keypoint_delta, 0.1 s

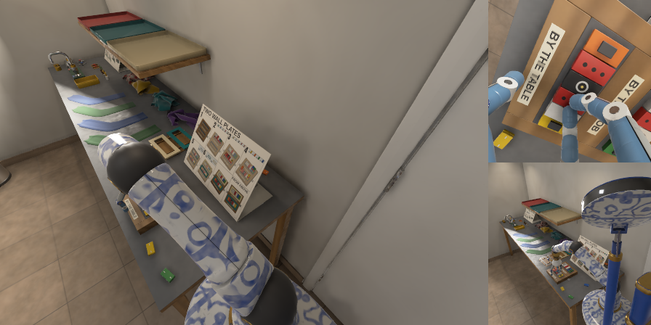R -387 682 486, -1 100 1, 77 1 63, 39, tips 0 -65 147, 7 5 146, -8 5 146. Base. Head -39 45. Camera 743, 0 70 71, 100 0 0

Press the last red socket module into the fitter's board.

R499498499496500495503501501t500502500i503501501m499500501 B500500500
